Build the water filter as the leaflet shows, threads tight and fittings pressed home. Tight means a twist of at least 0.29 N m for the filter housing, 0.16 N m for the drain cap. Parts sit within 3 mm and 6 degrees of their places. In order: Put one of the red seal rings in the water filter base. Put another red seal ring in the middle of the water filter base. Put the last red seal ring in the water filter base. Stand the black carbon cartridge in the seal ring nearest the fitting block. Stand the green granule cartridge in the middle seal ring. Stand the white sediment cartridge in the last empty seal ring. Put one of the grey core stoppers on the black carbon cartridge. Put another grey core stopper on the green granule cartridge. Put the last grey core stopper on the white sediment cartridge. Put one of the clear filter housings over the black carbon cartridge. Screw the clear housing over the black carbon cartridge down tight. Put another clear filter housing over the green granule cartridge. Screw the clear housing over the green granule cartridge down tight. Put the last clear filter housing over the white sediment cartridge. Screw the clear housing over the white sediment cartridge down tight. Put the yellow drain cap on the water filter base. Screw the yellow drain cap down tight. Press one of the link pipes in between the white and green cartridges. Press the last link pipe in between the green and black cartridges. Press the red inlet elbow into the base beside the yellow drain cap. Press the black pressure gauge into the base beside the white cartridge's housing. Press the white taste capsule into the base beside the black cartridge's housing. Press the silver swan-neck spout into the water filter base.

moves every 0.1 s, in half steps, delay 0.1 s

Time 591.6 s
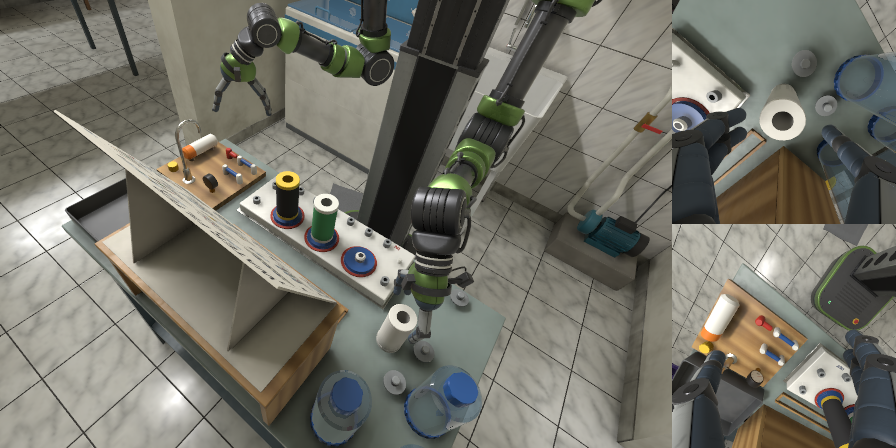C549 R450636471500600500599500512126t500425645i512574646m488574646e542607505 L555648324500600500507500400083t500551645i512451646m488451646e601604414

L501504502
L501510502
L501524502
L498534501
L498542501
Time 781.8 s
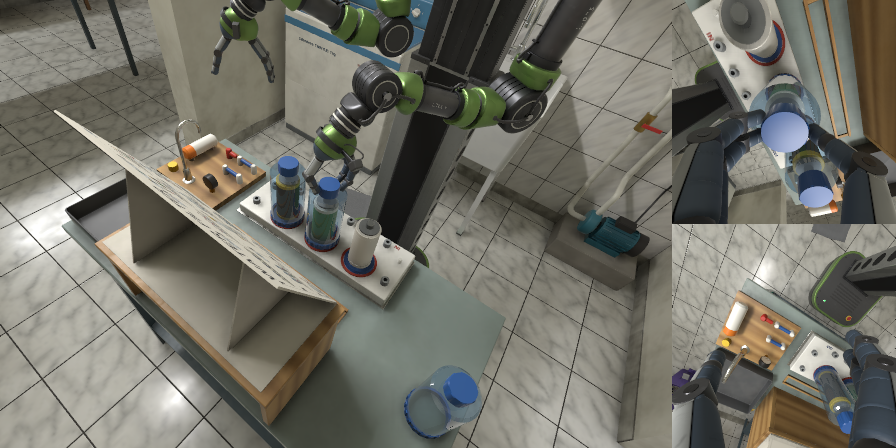C549 R452610473500600500600500501126t500425645i512574646m488574646e548582496 L513628389500600500411500454044t500533645i512472647m488473647e610584421

Lt500508500i500490499m500489499
Lt500505500i500489499m500488499
Li500492499m500492499
Li500498500m500497500
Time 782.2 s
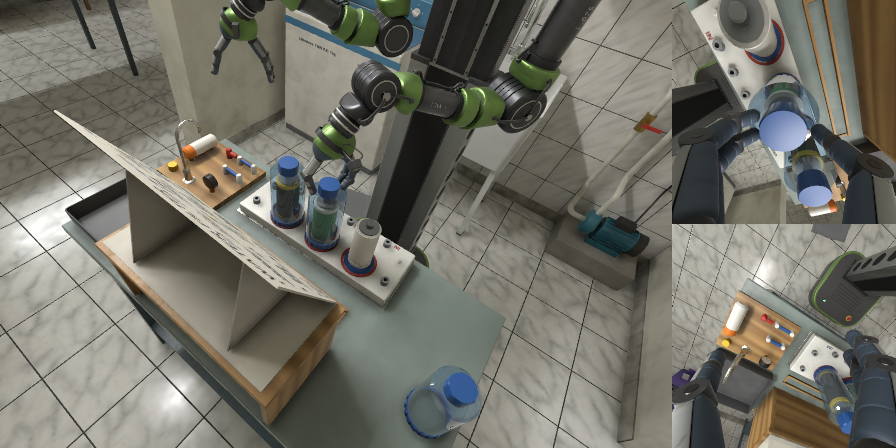C549 R452610473500600500600500501126t500425645i512574646m488574646e548582496 L512628389500600500411500454059t500539645i512464646m488464647e610584421

hold
L503498500500492500500
L503498500500478500500m500501500
L503498500500458500500
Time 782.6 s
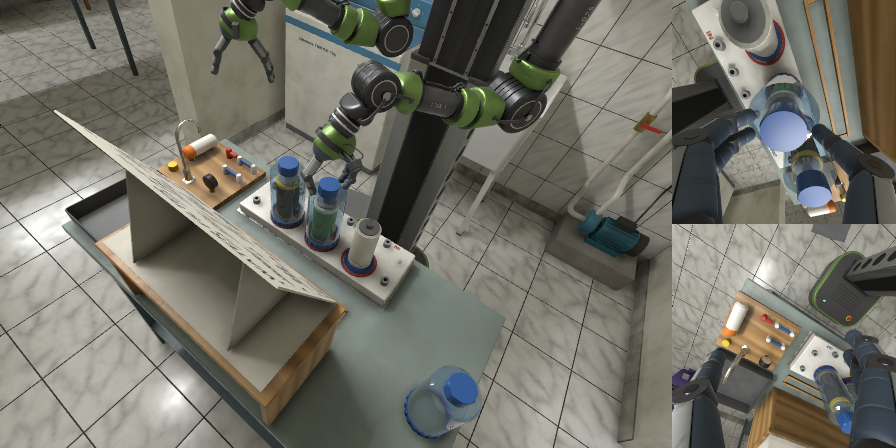C549 R452610473500600500600500501126t500425645i512574646m488574646e548582496 L512627389500600500412500452061t500540645i512461646m488461647e610584421

L503500503500436500500
L503500503500418500500
L503498503500408500500
L501498501499404501500
